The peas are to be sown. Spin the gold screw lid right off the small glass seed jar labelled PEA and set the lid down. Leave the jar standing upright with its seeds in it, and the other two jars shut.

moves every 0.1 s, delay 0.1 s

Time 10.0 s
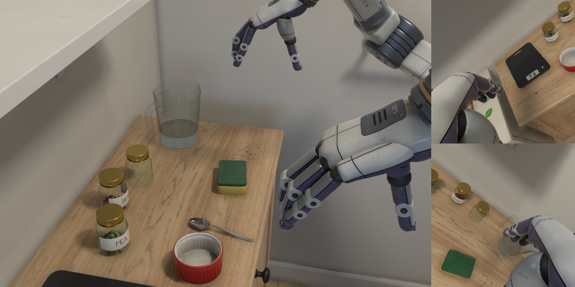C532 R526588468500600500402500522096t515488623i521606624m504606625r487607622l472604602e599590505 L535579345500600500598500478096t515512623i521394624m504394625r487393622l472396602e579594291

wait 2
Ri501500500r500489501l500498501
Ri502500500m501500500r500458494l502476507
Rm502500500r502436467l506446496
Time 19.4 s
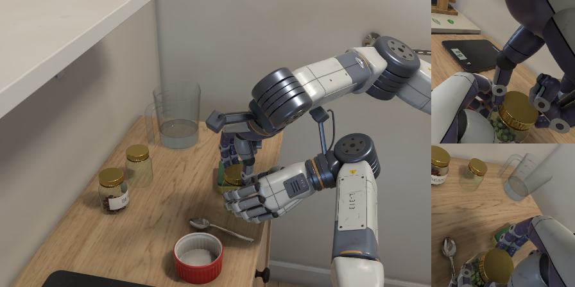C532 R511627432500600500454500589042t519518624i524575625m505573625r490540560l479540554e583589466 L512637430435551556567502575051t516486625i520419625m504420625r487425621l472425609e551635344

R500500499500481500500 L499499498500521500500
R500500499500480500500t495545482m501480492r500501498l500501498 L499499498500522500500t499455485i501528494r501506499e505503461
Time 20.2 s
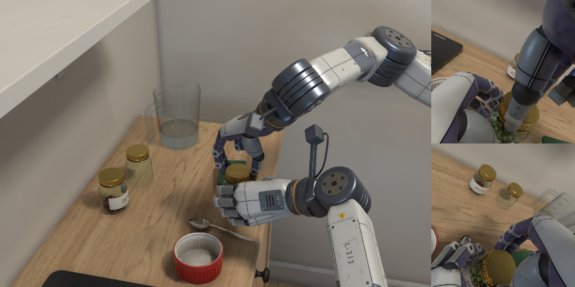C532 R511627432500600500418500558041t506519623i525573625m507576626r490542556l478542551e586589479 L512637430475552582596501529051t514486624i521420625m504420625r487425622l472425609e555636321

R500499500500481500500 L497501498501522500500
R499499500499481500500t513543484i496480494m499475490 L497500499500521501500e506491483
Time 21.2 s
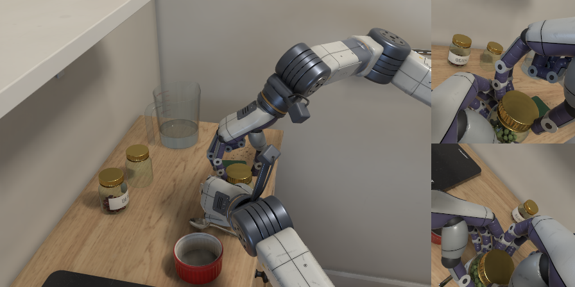C532 R511627431500600501400500496042t515516624i524573625m506574625r490543556l478542551e589595493 L510636430536552578590501457051t514486624i521420625m504420625r487425622l472425609e558633313

R500499500499481500500 L498500502500522500500
R500500500500481500500 L499501503500522500500
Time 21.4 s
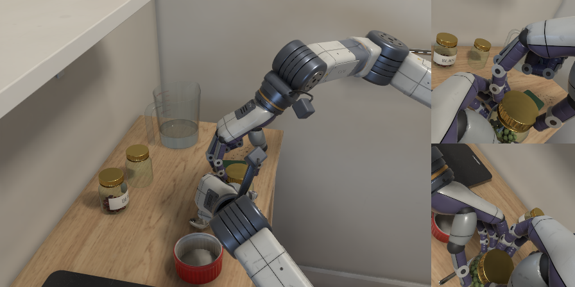C532 R511626431500600500402500480042t518516624i523573625m505573625r490543556l478542551e590597496 L510636430550552570581501441051t514486624i521420625m504420625r487425622l472425609e556637321

R500498500500481500500 L498501503500522500500
R500496499500482500500t501547482m500480493 L498500503500521501500
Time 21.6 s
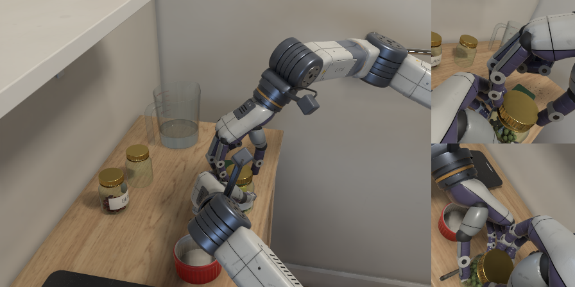C532 R511626431500600501405500467042t519516624i523573625m505573625r490543556l478542551e590599497 L510637430560551561571501430051t514486624i521420625m504420625r487425622l472425609e554638328

R500495499499486500500 L499500502500517501500
R500497500499492500500
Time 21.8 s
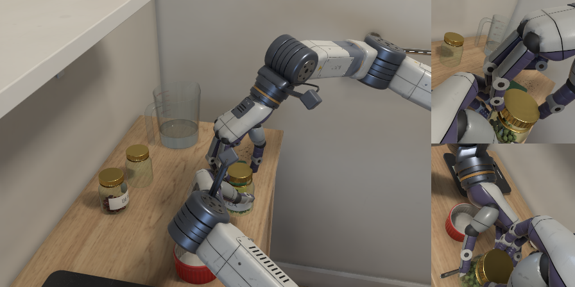C532 R511625431500600500410500457042t517516624i523573625m505573625r490543556l478542551e589600497 L510637431567552553561501421051t514486624i521420625m504420625r487425622l472425609e552637335

L501499500500503500500
Lt504455485
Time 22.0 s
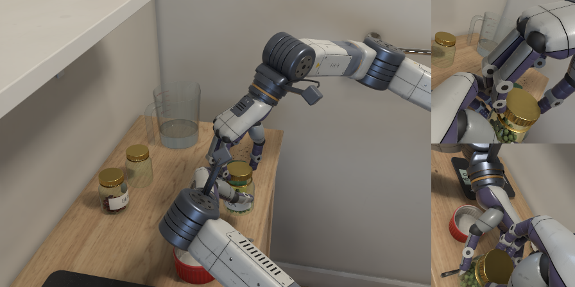C532 R511625431500600500411500455042t517516624i523573625m505573625r490543556l478542551e589601497 L510637430568552552559501420051t514486624i521420625m504420625r487425622l472425609e552636336

R500500500
Rt502546482 L500500500
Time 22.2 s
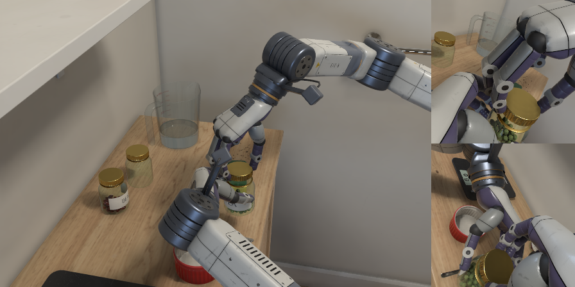C532 R511625431500600499411500455042t517516624i523573625m505573625r490543556l478542551e589601498 L510637430569551551559501419051t514486624i521420625m504420625r487425622l472425609e552636336

hold
hold
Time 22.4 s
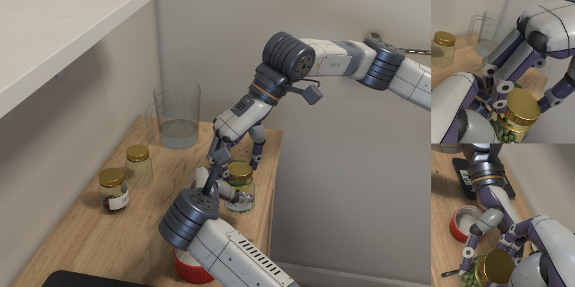C532 R511625431500600499411500455042t516516624i523573625m505573625r490543556l478542551e589601498 L510637430569551551559501419051t514486624i521420625m504420625r487425622l472425609e552636336

hold
hold
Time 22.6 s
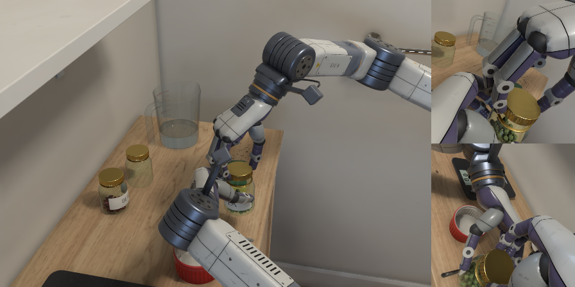C532 R511625431500600499411500455042t515517624i524573625m505573625r490543556l478542551e589601498 L510637430569551551559501419051t514486624i521420625m504420625r487425622l472425609e552636336

hold
R500498500501501500500
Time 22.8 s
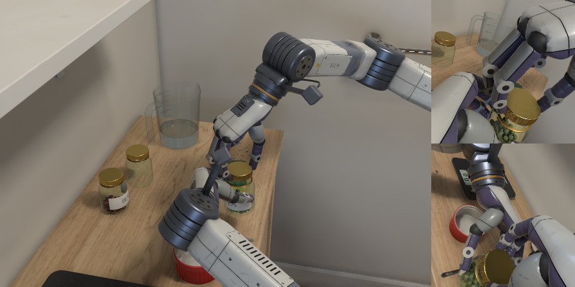C532 R511625431500600499411500455042t515517624i524573625m505573625r490543556l478542551e589601498 L510637430569551551559501420051t514486624i521420625m504420625r487425622l472425609e552636336

R500487500501503500500t502539488i498482495m501482494 Lt503462489i500522495m500514496r501506499
R498475501500507500500t501533491i498485496m501485495 L499499500500499500500t502467492i500519497m500513497r501505499
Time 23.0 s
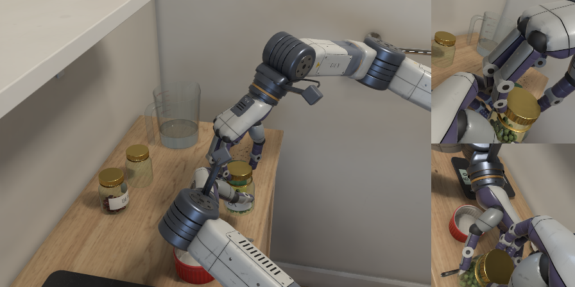C532 R511624431500600500410500457042t514517624i524573625m505574626r490543556l478542551e589600497 L510637431569552551559501419051t514486624i521420625m504420625r487425622l472425609e552636336

R492472507500510500500t501529493i498486497m501486496 L490499497500495500500t502471494i499517497m500511497r501504499
R484480515500513500500t502526494i498488497m501487496 L481499494500490500500t501474495i499515498m500510498
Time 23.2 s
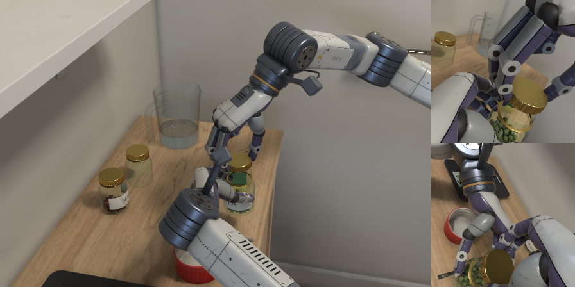C532 R510619432500600500408500461042t513517624i524573625m506574626r490543556l478542551e590598496 L510637431568551552560501420052t515487624i521420625m504420625r488425622l472425609e552636336

R476491523500514500500t503524495i498489498m500488497 L471499491500484500500t501476496i499514498r500503499
R471500526500515500500t503523496i498490498m500489497 L466498491500481500500t501477496i500513498m500509498e501495488
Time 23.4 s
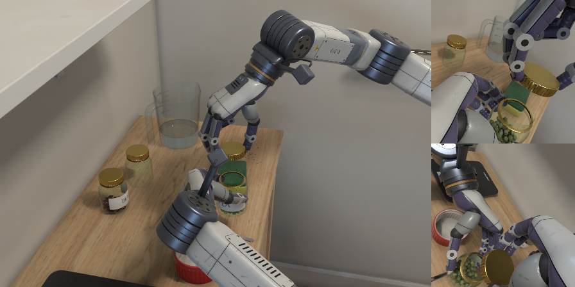C532 R505615436500600500404500472043t513516624i524573625m507574626r490543556l478542551e589595493 L504636429562552559569501427052t515488624i521420625m504420625r488426621l472425609e552636334

R469505528500514500500t503522496i498491498m500490497 L464497491500480500500t501478496m501508498r500502500e501493489
R470509527500513500500 L464497491500481500500t501478497i500512499e502493491
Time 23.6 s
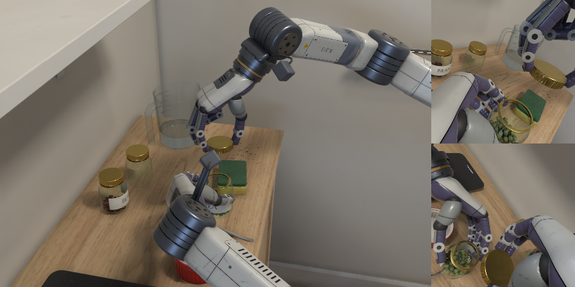C532 R499616442500600500402500482043t513516624i524573625m507574626r490543556l478542551e588595490 L496636427553552567578501437052t515488624i521420625m504420625r488426621l472425609e552635332

R471514527501512501500t503521496 L464498491500481500500t501479497
R473520526501512501500 L464498491500480501500
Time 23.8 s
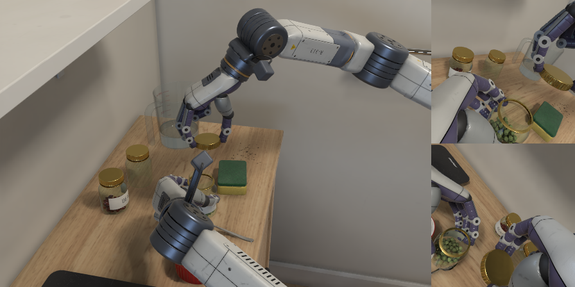C532 R493619447500600500400500490043t514516624i524574625m507575626r490543556l478542551e586596488 L488635426544551574585501448053t515488624i521421626m504420625r488425621l472425609e552633331

R476526522500511501500t503520496i498491498m500490497 L465498491500480501500t501480497i500511498
R481531517500509500500 L465498491500480500500
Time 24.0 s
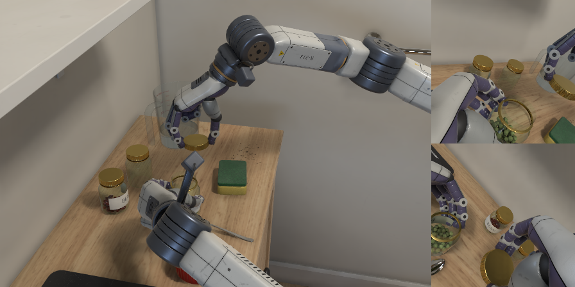C532 R489622451500600500400500496043t514516624i524574625m507575626r490543556l478542551e585597487 L483635424536552578590501457053t515488624i521421626m504421625r488425621l472425609e552633331

R486537512501506500500 L465499491500480500500i500511499m500507499
R491539509t501519497 L465500492500480500500
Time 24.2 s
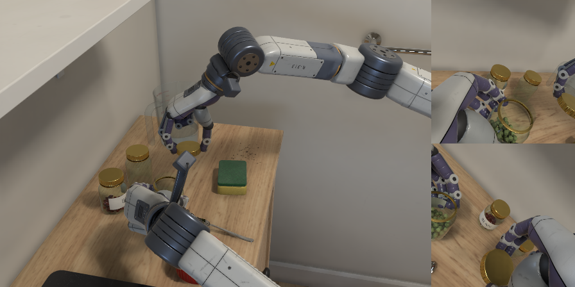C532 R485629454500600500400500502043t515516624i523574625m507575626r490543556l478542551e584600485 L475635423525552582595501470053t515488624i521421625m504421625r488426621l472425609e552632330

R496541505500502501500 L465501492500480500500i499510499
R499540502 L465503492500480500500e498489507
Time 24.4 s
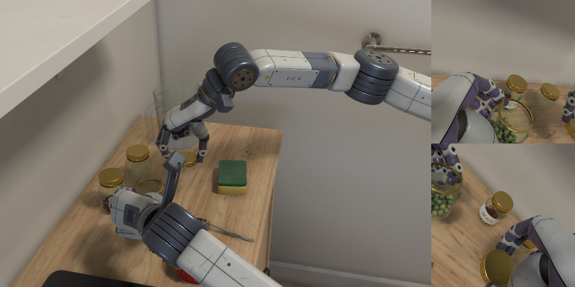C532 R484639456500600500400500504044t515516624i523574625m507574626r490543556l478542551e583605487 L466635420511552585599501487053t515488624i521420626m504420626r488425622l472425609e552630331

R500537500 L466507493500481501500e498489509
R500533499 L468512494500482501500
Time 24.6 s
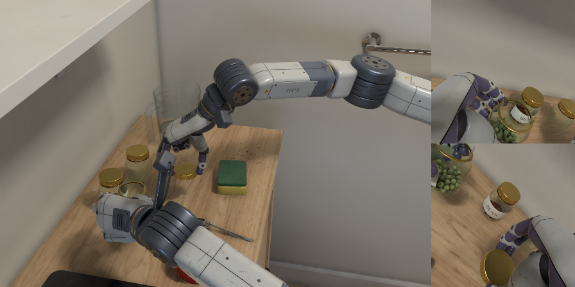C532 R484647456500600500400500504044t515516624i523574625m507574626r490543556l478542551e583609489 L458636419499551586600501500053t515488624i521420626m504420626r488425622l472425609e552627333

R500528500 L477521496500487500500
R500524500 L487530497500492500500
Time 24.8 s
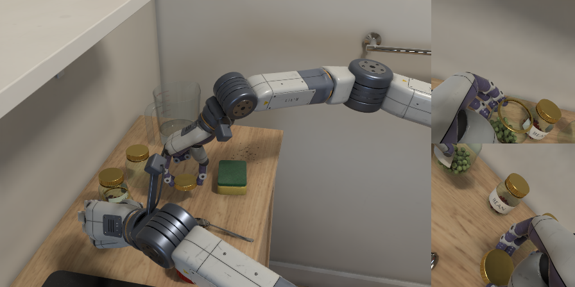C532 R483652456500600500400500504044t515516624i523574625m507574626r490543556l478542551e583612490 L453640418491551585599502510053t515488624i521420626m504420626r488425622l472425609e551627335

R500520500 L495531499
R500516500 L498526499t502480498
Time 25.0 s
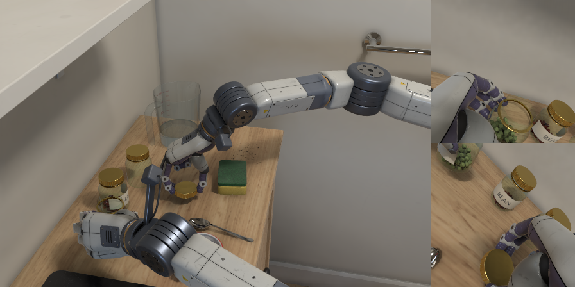C532 R483657456500600500400500504044t515516624i523574625m507574626r490543556l478542551e583614491 L451647418488551585599502513053t515488624i521420626m504420626r488425622l472425609e551630336

R501511500 L499515500
R501506500t501515498i499494499m500493498 L500508500t502485499i500508499m500506499r500502500
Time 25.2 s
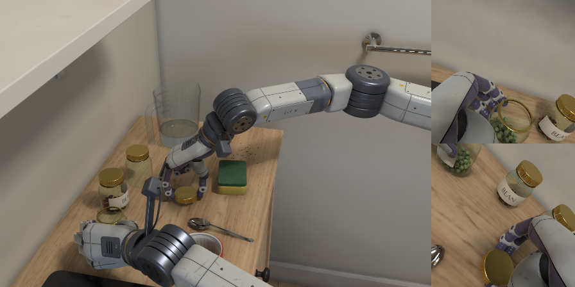C532 R483659456500600500400500504044t515516624i523574625m507574626r490543556l478542551e583615491 L451651417488551585599502513053t515488624i521420626m504420626r488426622l472425609e552632336

R500502500t500505500i500498500m500498500 L500503500t500495500i500503500m500502500r500501500
R500502500t500499500i500501500m500501500 Lt499501500i500499500m500499500r500499500l500499500
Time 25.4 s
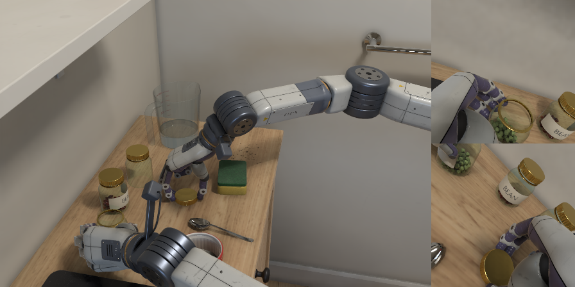C532 R484660456499600500400499504044t515515624i523574625m507574626r490543556l478542551e583615491 L451651418488551585599502513053t516489625i521420626m504420626r488426622l472425609e552633336

Rt500497500i500503500m500503500 Lt499503500i500497500m500496500r500496500l500496500
Rt500495500i500505500m500506500 Lt499505500i500495500m500494500r500494500l500494500
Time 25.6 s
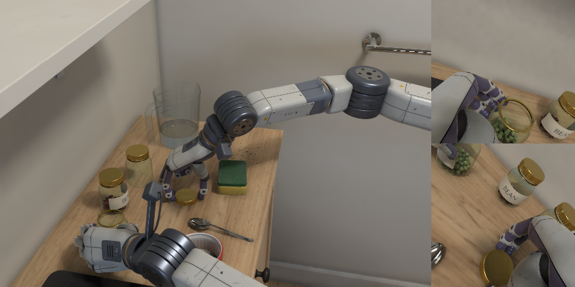C532 R484660456499600500400499504047t515514624i524576625m507575625r490543556l478542551e583615491 L451651417488551585599502513057t515490625i521419626m504419626r488425622l472424609e552633336

Rt500488500i500514500m500516500r500498503l501498504 Lt499513499i500486499m500487499r500483500l500481498
Rt500487499i500512500m500517499r500499503l500499503 Lt500510500i500489500r500484500
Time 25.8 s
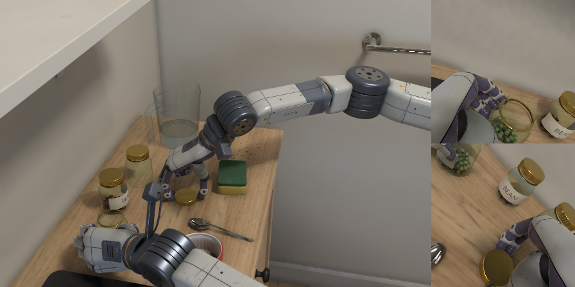C532 R483660456499600500400499504054t515511625i524580625m507580625r490543557l478541551e583615491 L451651417488551585599502513066t515495625i521414626m504414626r487418622l472416610e552633336

Rt500488499i500508500m500515499r500498507l501498506 Lt500506500m500493500
Rt500498500m500510499r500500504 Li500499500m500498500
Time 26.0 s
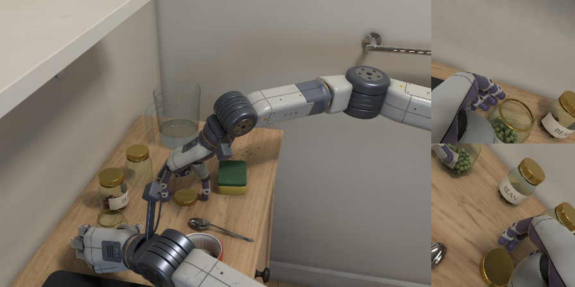C532 R484660456499600500400499504071t515503624i524588625m507589625r490542559l478540554e583615491 L451651417488551585599502513079t515501624i521407625m504407625r487409622l472406607e552633336

R500497500t500499500i500504500m499509499r500500504l500500503 L500497497t500502500i500497500m500496500r500495500l500496498
R500490500t500501501i500505500m500501501r500500502l500500502 L501492492m500497500
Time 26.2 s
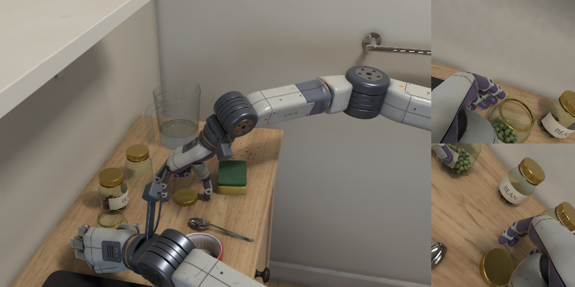C532 R484660456499600500400499504076t515501624i524589625m506597624r490541563l479540557e583615491 L451651417488551585599502513080t515501625i521406626m504406625r487406622l472406607e552633336

R500477500m500496501r500500502l500500502 L503483483
R502464500i500501500m500494501l501499502 L506473474
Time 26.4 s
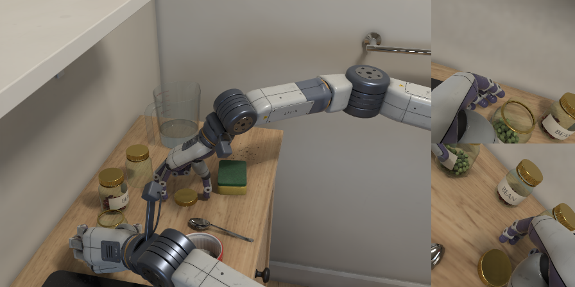C532 R483656456500600500400500505078t515501625i524593625m506596625r490541564l478540558e583613491 L452648414488551585599502513085t515503624i521403626m504404625r487403622l473405607e552632333

R507456501r500499501 L513467468e508482461
R515452503i500499500r500499501 L522465466
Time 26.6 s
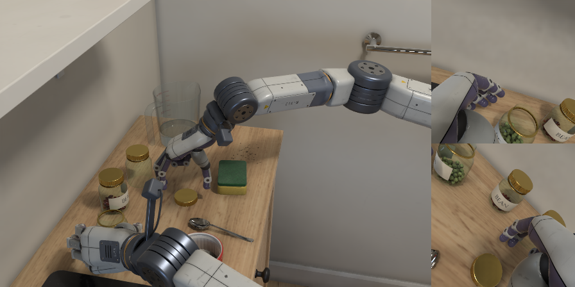C532 R484648456499600500400499504076t515501625i524593625m506593625r490541565l479539559e584609491 L454642408488551585599502513085t515503624i521403626m504403625r487403622l473405607e553629326

R523454506m500499500 L532468468
R528457508 L537471472
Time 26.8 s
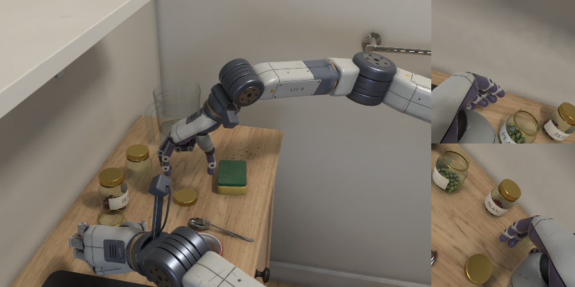C532 R489638457499600500400499504076t515501625i524592625m506592625r490540565l479539559e586605494 L459635401488551585599502513085t515503624i521403626m504403625r487403622l473405607e556625316

R530465507r500500501 L537476477
R527470506 L533480481
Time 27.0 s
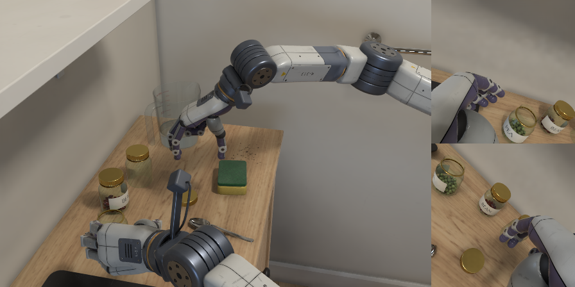C532 R495630459499600500400499505076t515501625i524592625m506592625r490540566l479539559e590601498 L467630397487551585599502513085t515503624i521403626m504403625r487403622l473405607e560623307

R519479505 L524486487
R509489503 L512493494
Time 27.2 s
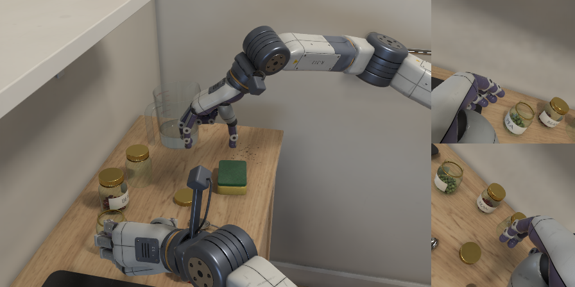C532 R499626460499600500400499505076t515501625i524592625m506592625r490540566l479539559e592599501 L473627394487551585599502513085t515503624i521403626m504403625r487403622l473405607e563622302

hold
L499501501
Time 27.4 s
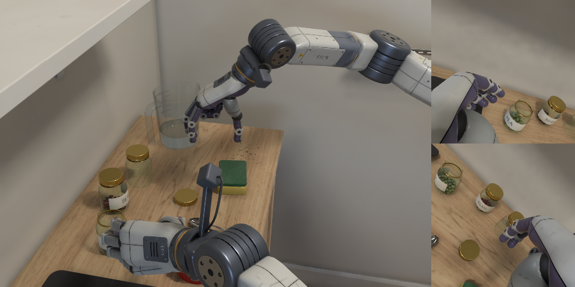C532 R500625460499600500400499505076t515501625i524592625m506592625r490540566l479539559e593598502 L474626393488551585599502513085t515503624i521403626m504403625r487403622l473405607e564622301

hold
hold
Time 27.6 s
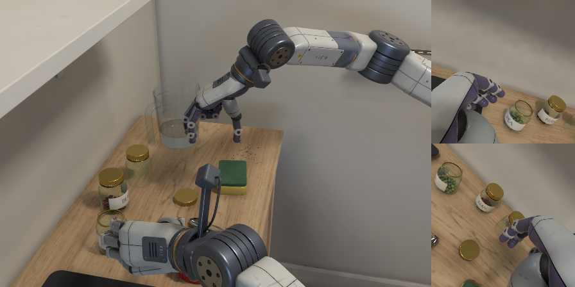C532 R500625460500600500400500504076t515501625i524592625m506592625r490540566l479539559e593598501 L473626393488551585599502513085t515503624i521403626m504403625r487403622l473405607e564622301

hold
hold
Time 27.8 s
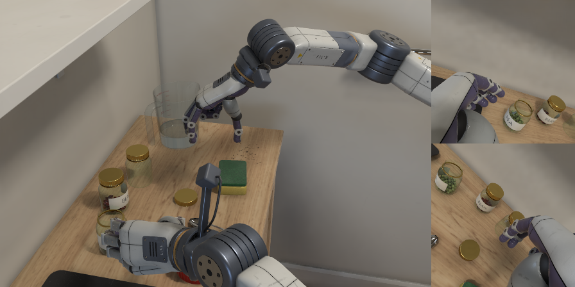C532 R500625460500600500400500504076t515501625i524592625m506592625r490540566l479539559e593598501 L473626393488551585599502513085t515503624i521403626m504403625r487403622l473405607e564622301

hold
hold
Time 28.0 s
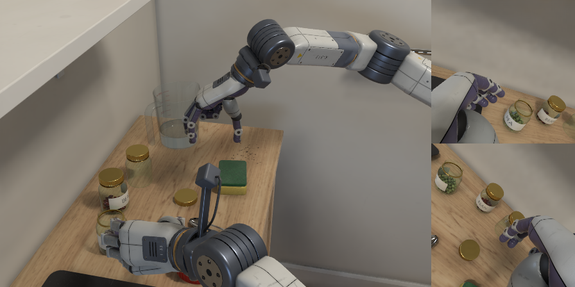C532 R500625460500600500400500504076t515501625i524592625m506592625r490540566l479539559e593598501 L473626393488551585599502513085t515503624i521403626m504403625r487403622l473405607e564622301

hold
hold
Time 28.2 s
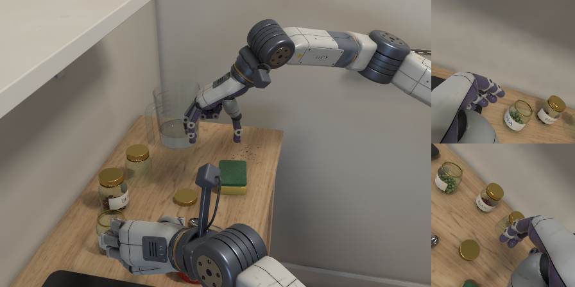C532 R500625460500600500400500504076t515501625i524592625m506592625r490540566l479539559e593598501 L473626393488551585599502513085t515503624i521403626m504403625r487403622l473405607e564622301

hold
hold
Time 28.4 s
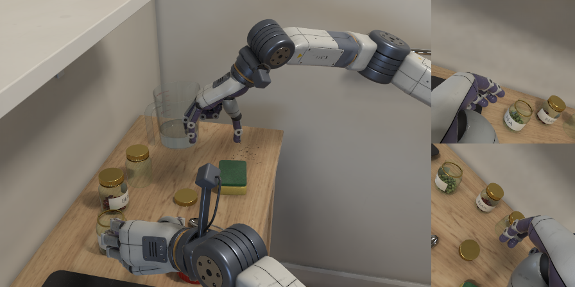C532 R500625460500600500400500504076t515501625i524592625m506592625r490540566l479539559e593598501 L473626393488551585599502513085t515503624i521403626m504403625r487403622l473405607e564622301

done
